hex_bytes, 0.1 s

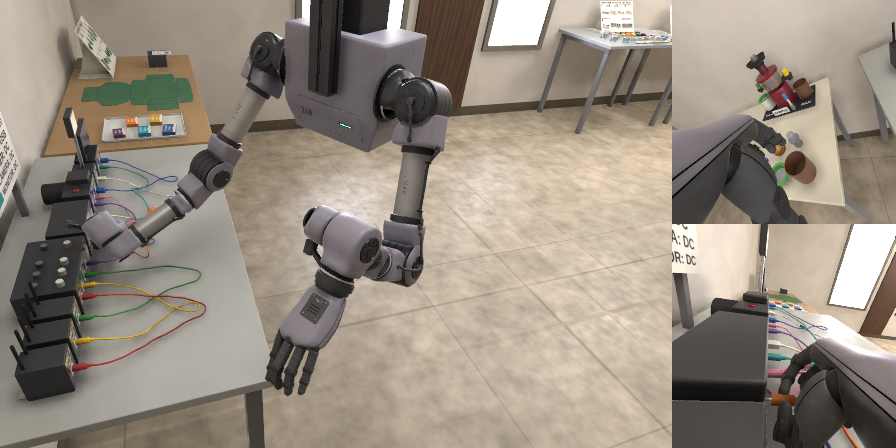R -646 865 1091, -45 88 16, 4 -15 99, 0, tips 14 35 108, 22 55 109, 5 45 63, -12 43 56, -28 40 50. L -22 635 514, 0 100 0, 63 0 78, 96, tips 15 12 123, 26 -106 124, 5 -106 125, -16 -106 122, -40 -102 103. Base. Camera 897, 4 57 82, 100 -6 0

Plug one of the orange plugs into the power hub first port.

8077F8804800800800FFF7F37FD801800800800800800800800800800800800800800800800800800800000800800800800800800800800800800800800800800800800800800
